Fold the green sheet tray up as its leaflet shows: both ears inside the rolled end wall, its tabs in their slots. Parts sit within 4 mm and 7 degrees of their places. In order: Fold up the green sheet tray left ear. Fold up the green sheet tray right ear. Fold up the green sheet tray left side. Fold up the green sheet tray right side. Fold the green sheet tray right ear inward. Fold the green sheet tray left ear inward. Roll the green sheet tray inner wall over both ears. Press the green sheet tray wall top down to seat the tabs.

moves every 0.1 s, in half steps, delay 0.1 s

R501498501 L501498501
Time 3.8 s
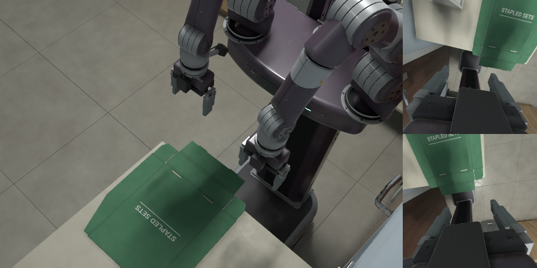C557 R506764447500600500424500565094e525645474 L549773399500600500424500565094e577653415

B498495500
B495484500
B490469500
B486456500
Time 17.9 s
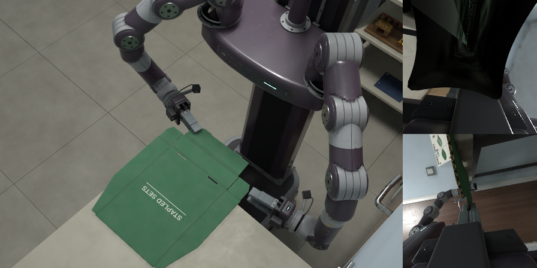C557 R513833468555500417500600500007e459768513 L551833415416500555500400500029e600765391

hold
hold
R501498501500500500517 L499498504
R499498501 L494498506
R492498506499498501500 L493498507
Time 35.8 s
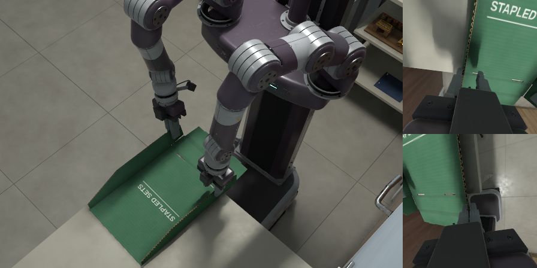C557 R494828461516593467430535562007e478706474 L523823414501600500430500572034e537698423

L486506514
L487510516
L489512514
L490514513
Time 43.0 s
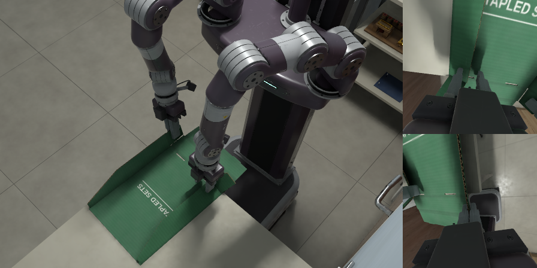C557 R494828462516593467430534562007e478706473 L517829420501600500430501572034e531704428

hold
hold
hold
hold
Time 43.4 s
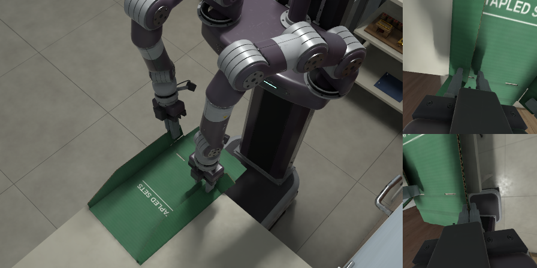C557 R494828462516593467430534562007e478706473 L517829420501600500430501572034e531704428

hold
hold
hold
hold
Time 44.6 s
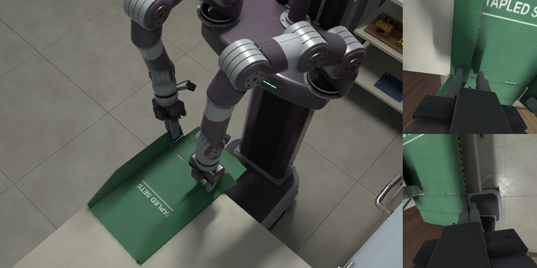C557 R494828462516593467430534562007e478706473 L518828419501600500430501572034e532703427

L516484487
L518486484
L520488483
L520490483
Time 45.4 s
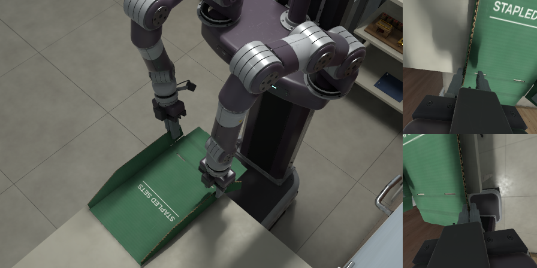C557 R494828461517593467430535562007e478706473 L525824412500600500430500572034e538698421

L521504479
L518504484
L511504492
hold
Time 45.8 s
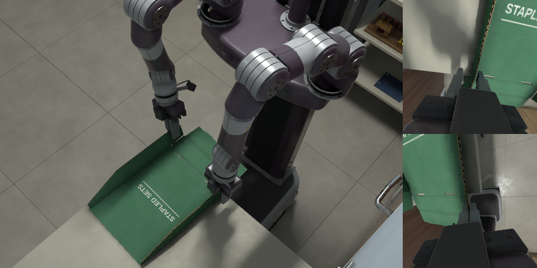C557 R494828461517593467430535562007e478706473 L529825408500600500430500572034e540699418

hold
hold
L499504504
L496510507
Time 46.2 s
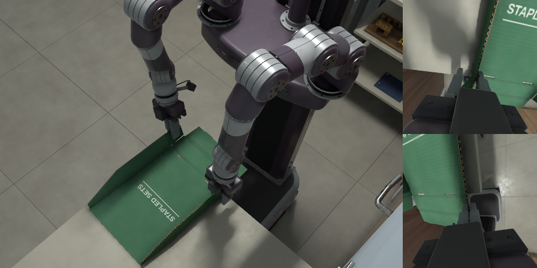C557 R494828461517593467430535562007e478706473 L528825408500600500430500572034e540700418

L496516510
L497514508
L499508504
L500502503
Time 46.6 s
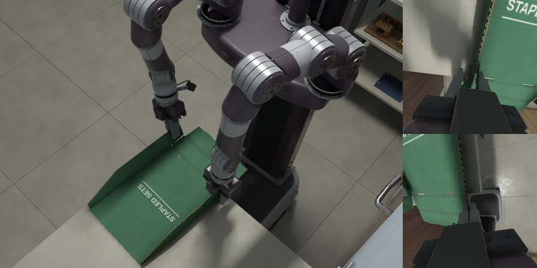C557 R494828461517593467430535562007e478706473 L527828410501600500430500572034e539702418

hold
hold
L501498501500500500493
hold
L501498501499500501493
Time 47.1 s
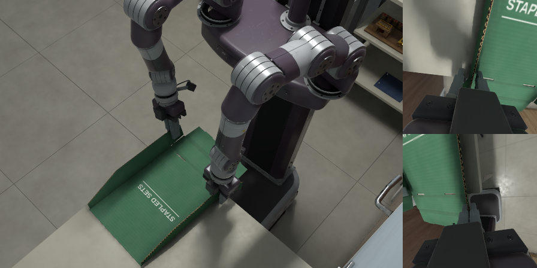C557 R494828461517593467430535562007e478706473 L527828410501600500430500572027e538702418

hold
L503500500500500500493
hold
L501498501500500500495
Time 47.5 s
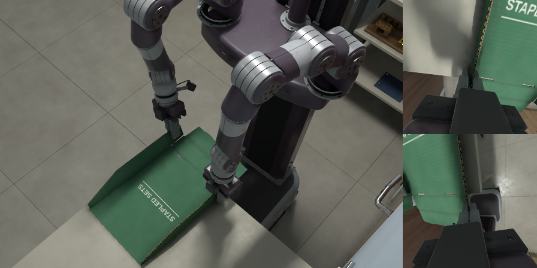C557 R494828461517593467430535562007e478706473 L527828410500600500430500572013e538702418

L501498501
L501498501500500500497
hold
hold
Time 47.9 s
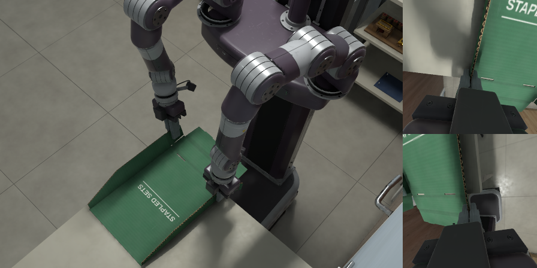C557 R494828461517593467430535562007e478706473 L527828410500600500430500572007e538702418

hold
R501498501508500509500
R503498500516500516500
R506496497521500521500
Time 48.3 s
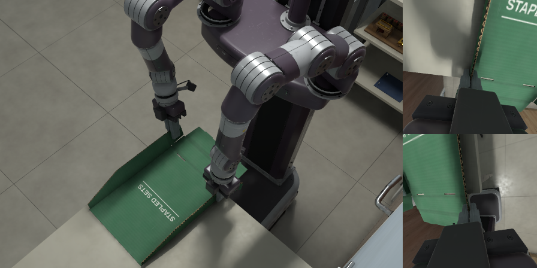C557 R494828461515594468429533562007e479706473 L527828410500600500430500572007e538702418

R507496496524500524500 L503498500
R504496496527500527500
R504496496528500528500
R506496494530500527500
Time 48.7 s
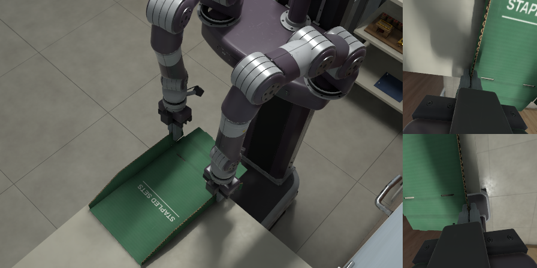C557 R495828460500599483426511566007e493702466 L527828410500600500430500572007e538702418

R507498496528500526500
R507500496525498526500
R506500497525498526500
R506500500524500524500
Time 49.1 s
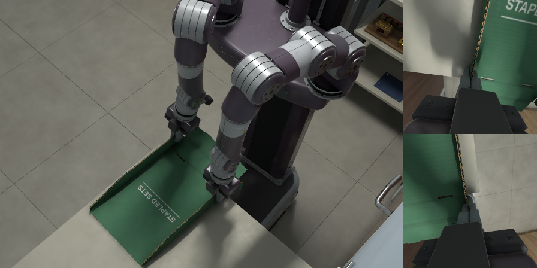C557 R496827459482598503426485566007e506701456 L527828410500600500430500572007e538702418

R506500503520500520500
R504500504511498511500
hold
hold
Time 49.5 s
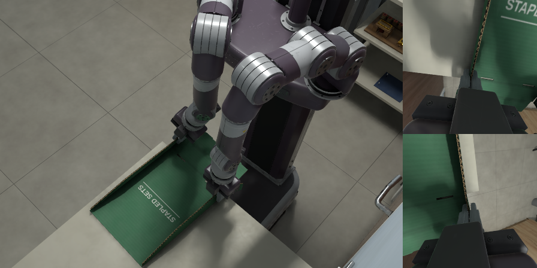C557 R497827459470594516429467562007e515704450 L528828410500600500430500572007e538702418

R499498501500500503500
hold
hold
R496502504496502499540
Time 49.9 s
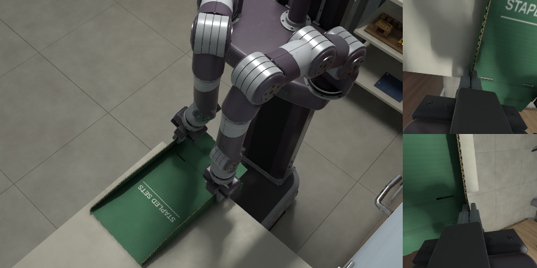C557 R497827459470594516429467562007e515704450 L527828410500600500430500572007e538702418

R491504508492502494540
R491504511487502490539
R490504513484504487500
R490502513484506484500
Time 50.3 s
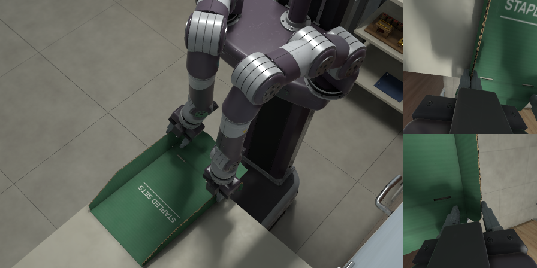C557 R495828460475596509428475565055e508703453 L527828410500600500430500572007e538702418

R490502513484506484500
R490502513484504484500
R490502513484504484500
R491502511487504487500e458500531
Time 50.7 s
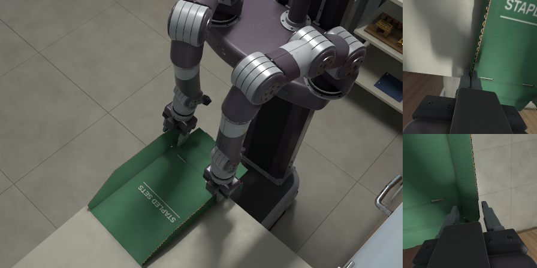C557 R493829462485599501429489570055e501703459 L527828410500600500430500572007e538702418

R491500508489502489500
R490498499494502492500
R484496490500500494500
R480494480504500496500
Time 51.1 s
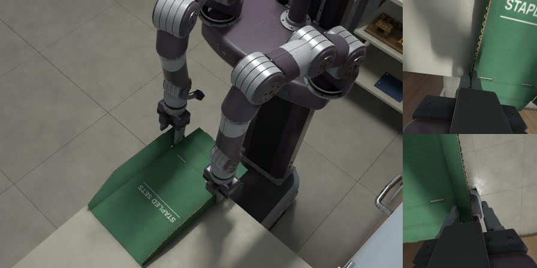C557 R491829463494600494430500572055e493702464 L527828410500600500430500572007e538702418

R477494477506500494500
R475494474506500494500
R475496477506500494500
R479496479504500496500
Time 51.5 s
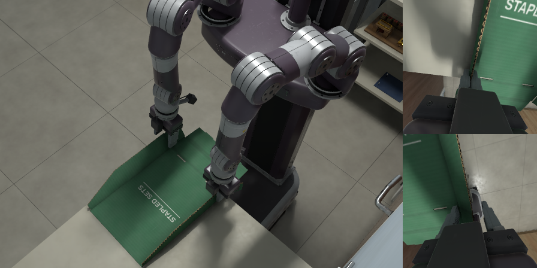C557 R485828458498600497430500572055e490702465 L527828410500600500430500572007e538702418

R483496483504500496500
R492496491
hold
Re494498492 Le501502501
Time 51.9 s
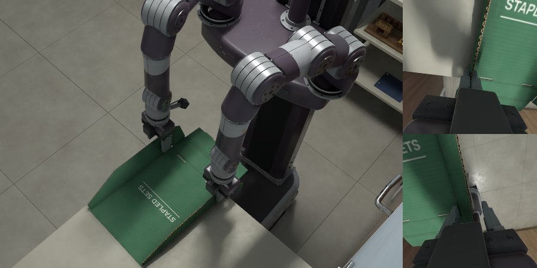C557 R482828455500600500430500572055e488702464 L527828410500600500430500572007e538702418

hold
hold
hold
R507488496500500500493
